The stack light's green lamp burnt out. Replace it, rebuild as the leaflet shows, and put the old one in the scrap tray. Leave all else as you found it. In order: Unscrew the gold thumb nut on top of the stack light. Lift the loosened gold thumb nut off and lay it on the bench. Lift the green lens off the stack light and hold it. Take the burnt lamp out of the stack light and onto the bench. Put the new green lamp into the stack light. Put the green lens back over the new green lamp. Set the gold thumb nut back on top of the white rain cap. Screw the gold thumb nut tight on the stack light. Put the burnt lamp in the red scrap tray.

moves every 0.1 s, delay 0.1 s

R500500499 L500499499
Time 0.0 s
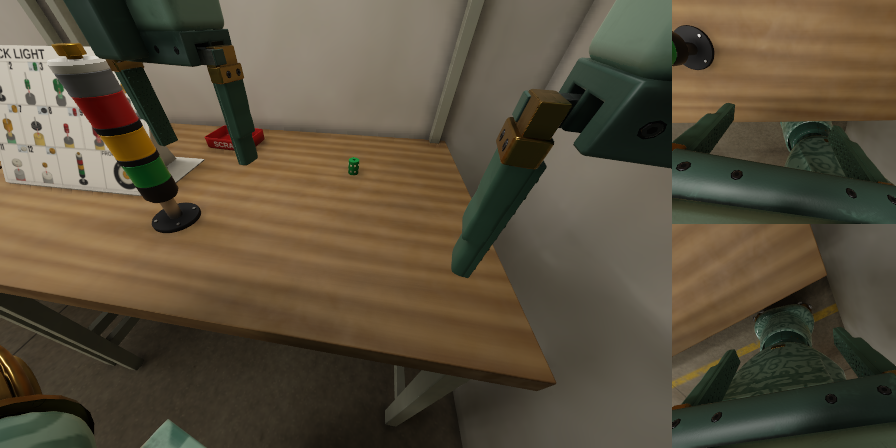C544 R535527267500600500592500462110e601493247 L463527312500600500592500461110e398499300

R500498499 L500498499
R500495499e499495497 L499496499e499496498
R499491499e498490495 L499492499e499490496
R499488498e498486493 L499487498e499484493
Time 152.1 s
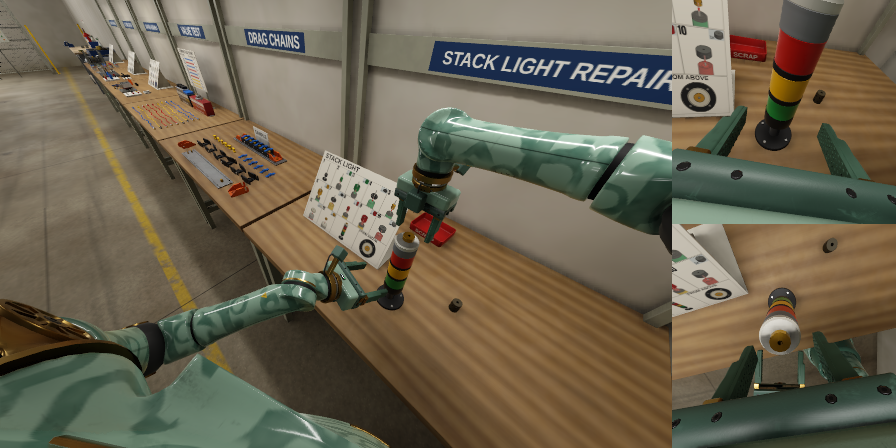C544 R546589344501600501569500427066e584527282 L525624334580543542547500412083e415605284

R537515482506495494500e537497481
R539522481507493493500
R539528480507493493500
R536532482507493493500
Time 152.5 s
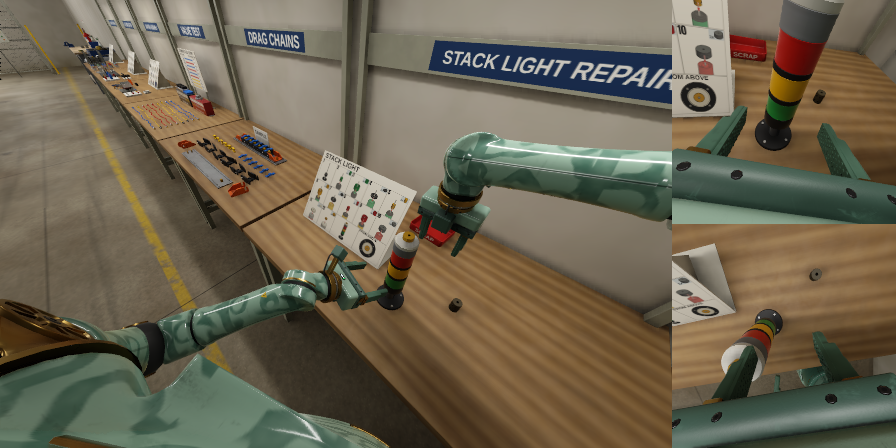C544 R560595337510599511574500432066e598526275 L525624334580543542547500411083e415604284

R534536483508493493500
R530539485508493494500
R527542487508494494500
R524544490508494494500
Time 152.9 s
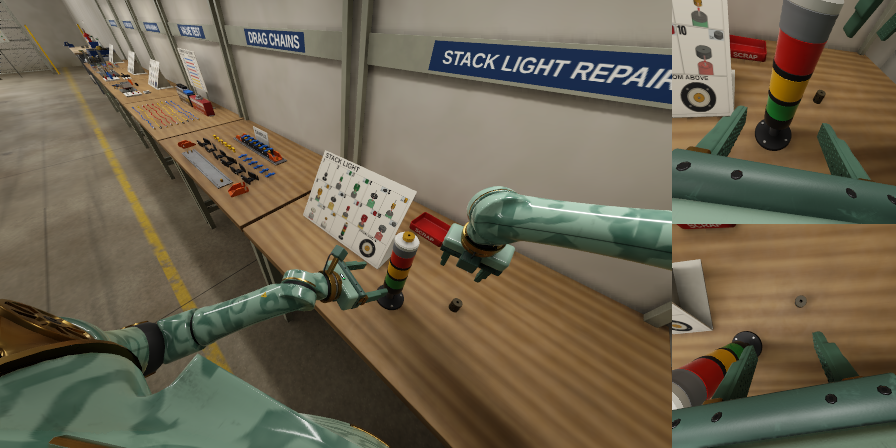C544 R575610330517596523580500440066e611534266 L525624334580543542547500411083e415604284

R521546492508494495500
R517548495507495496500
R514547498506496496500
R510542500505497497500
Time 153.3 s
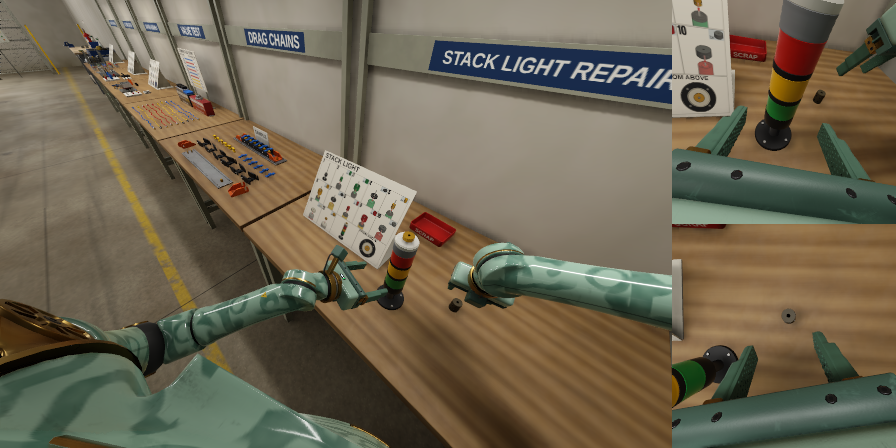C544 R584629327522591535585500447066e616547260 L525624334580543542547500412083e415604284

R507535502503497498500
R504524503
R502515503e495507503
R500507502501500500500
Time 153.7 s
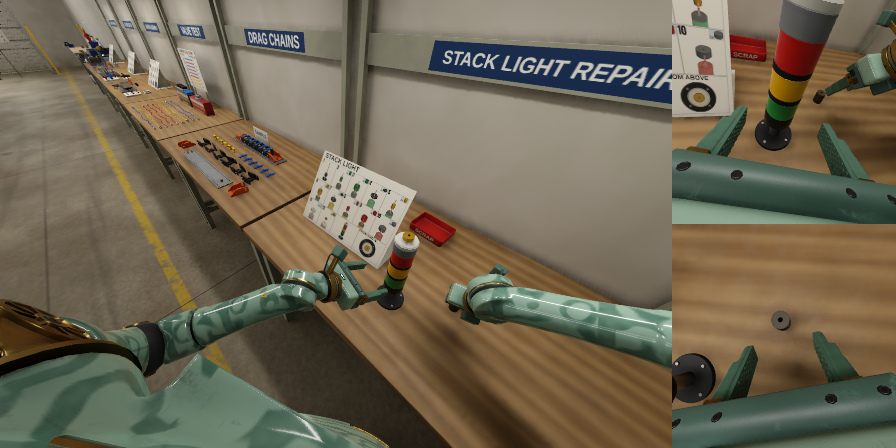C544 R588644327523589540587499451066e615557259 L525624334580543542547500412083e415605284

R500501501
hold
hold
R501502502
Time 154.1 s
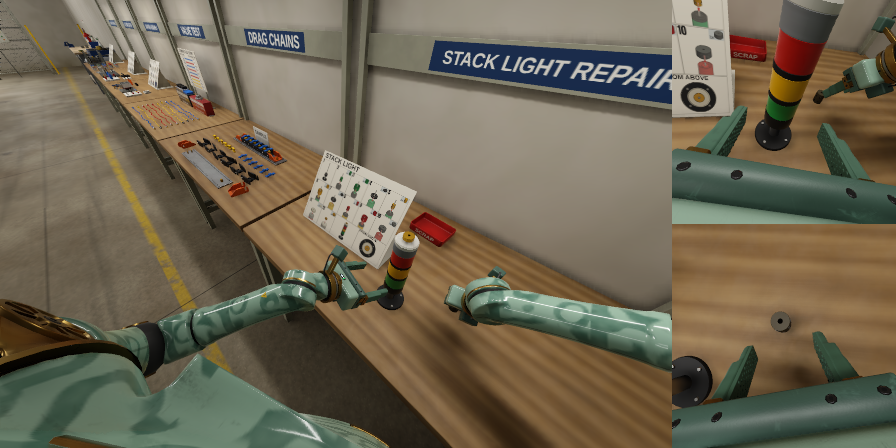C544 R588646328523588540587500451066e614558260 L525624334580543542547500412083e415605284

R502507505
R504513509
R507519512
R508522514
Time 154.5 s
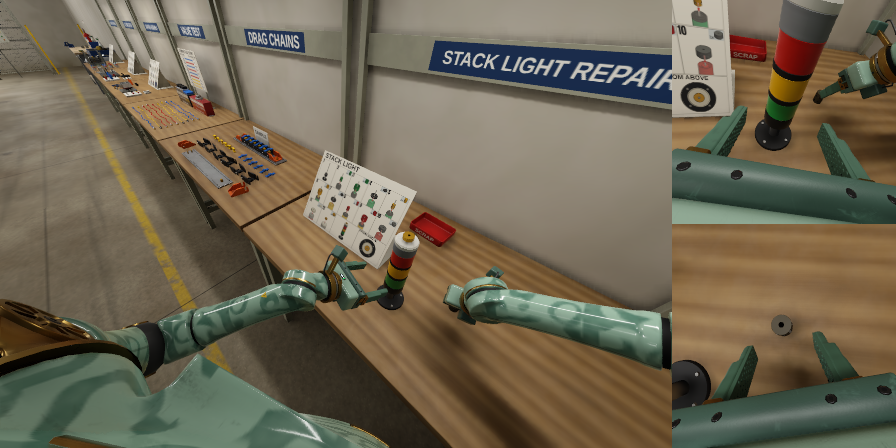C544 R589649330523588540587500451066e612560261 L525624334580543542547500412083e415605284

R507521514
R506518512
R505514509
R504508506
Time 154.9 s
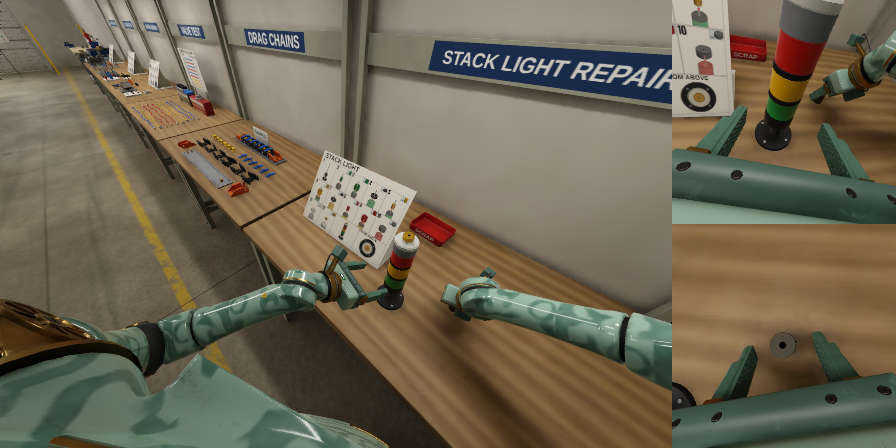C544 R592658336523589540587500450066e607566263 L525624334580543542547500412083e415605284

R502505503
R501502502
hold
hold
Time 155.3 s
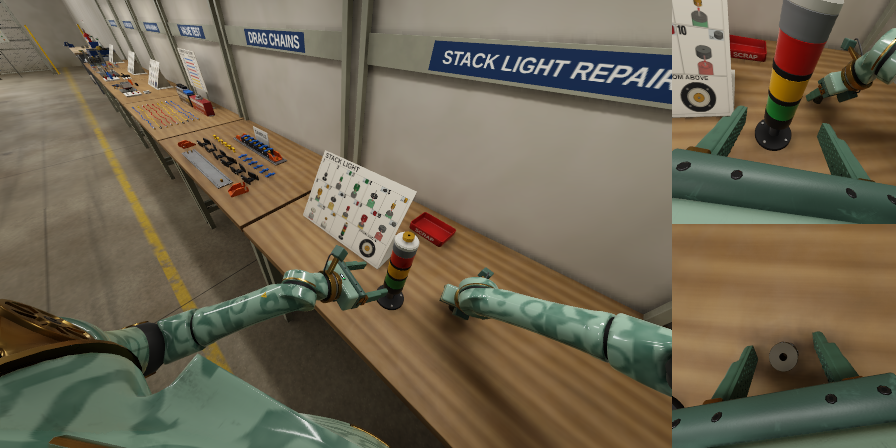C544 R593661338523589540587500451066e604568264 L525624334580543542547500412083e415605284

hold
R500500499500500500460
R500500499500500500460
R500499500500500500460
R500499500500500500471
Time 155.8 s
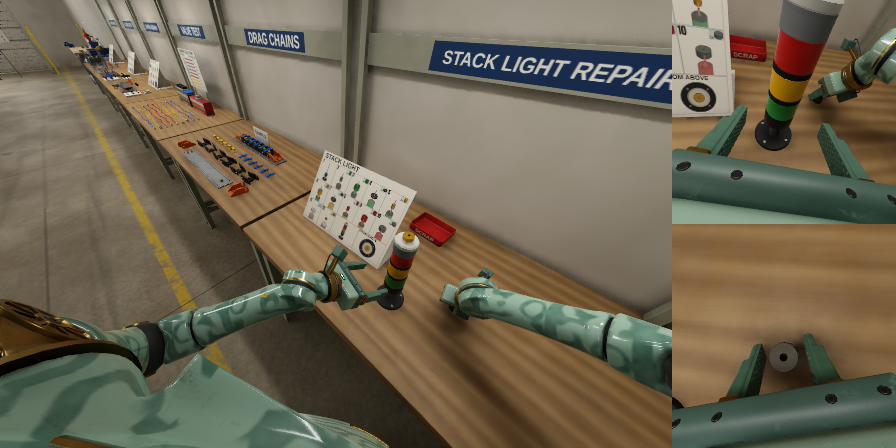C544 R593661338523589540587500451030e604568264 L525624334580543542547500412083e415605284

hold
hold
R500497499
R500492499
R500483500e506486501
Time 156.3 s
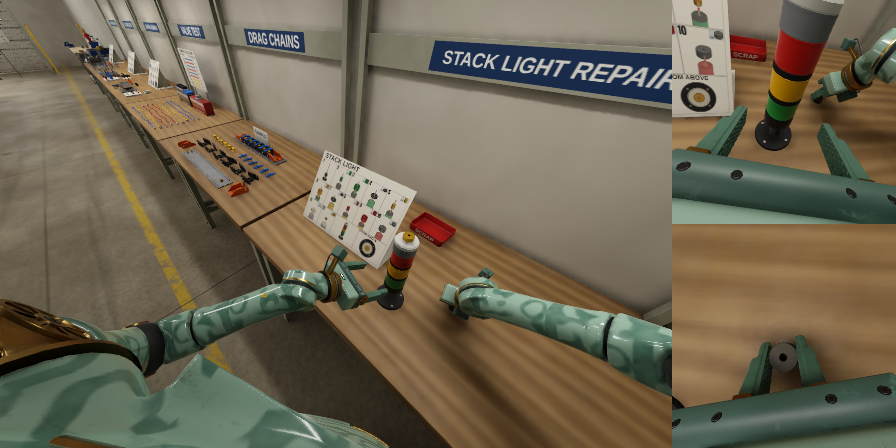C544 R593661338523589540587500451027e605568264 L525624334580543542547500412083e415605284

R501472500500501500500
R504461499
R509453497500502500500
R515450497500502500500e520466491
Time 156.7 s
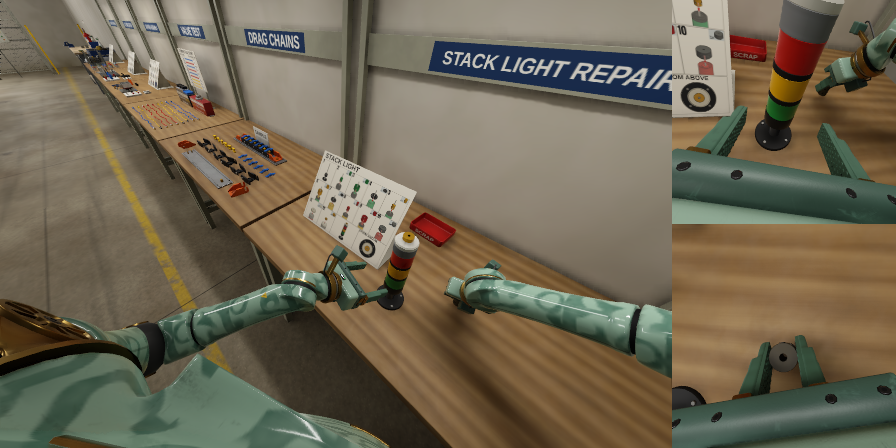C544 R594650338523588541587500450027e609561263 L525624334580543542547500412083e415605284

R521451496499503500500
R527453494499503500500
R534458493499504500500
R540463493500504500500
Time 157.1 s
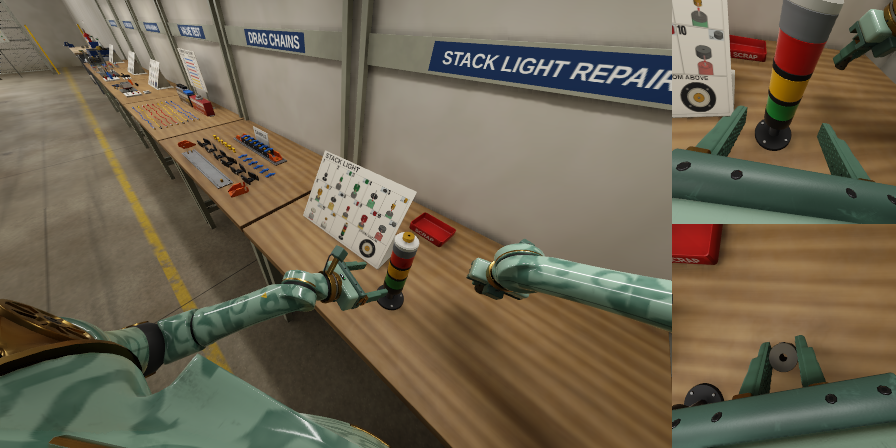C544 R602630336525588540585500447027e618547258 L525624334580543542547500411083e415605284

R543468492500504500500
R546472491500504500500
R549475491500504500500
R550479492499504500500e509490483
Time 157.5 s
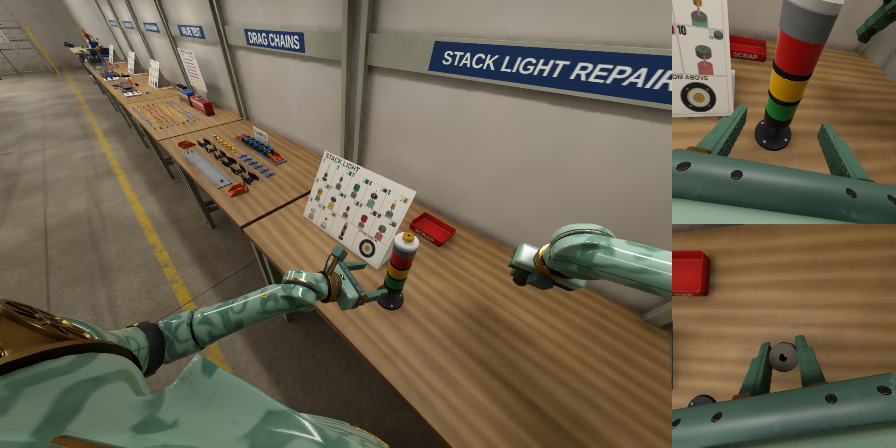C544 R620616333527588538582500442027e625540248 L525624334580543542547500411083e415605284

R551482491499503500500e508492484
R547485492500503499500e506494487
R541489492500503499500
R532491495
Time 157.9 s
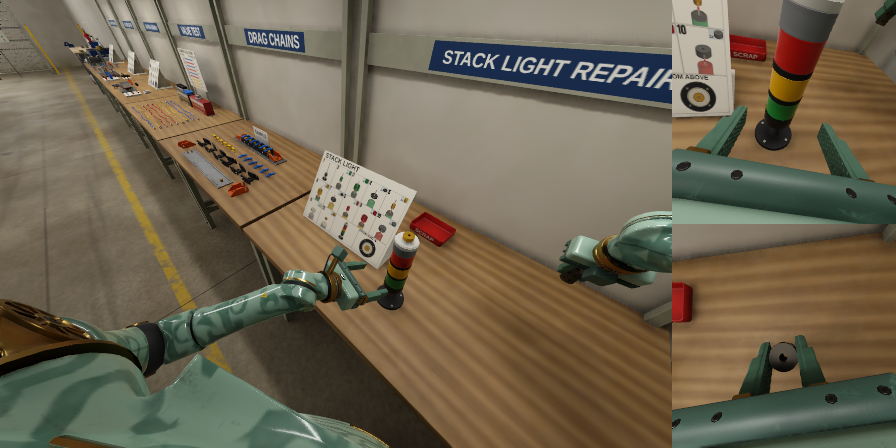C544 R641608329528589536579500438027e629536241 L525624334580543542547500412083e415604284

R521495496500501500500
R511497498
hold
hold
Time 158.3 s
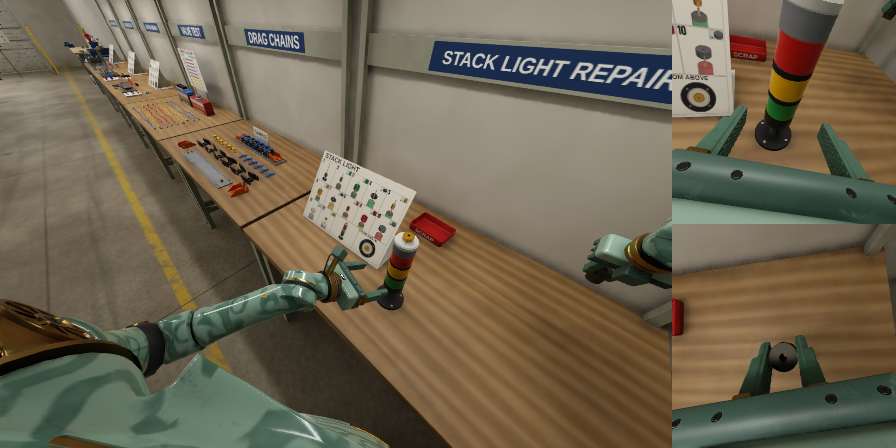C544 R651606328529589536578500437027e630537239 L525624334580543542547500412083e415605284

hold
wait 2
B502501503
B506502507
B510504512
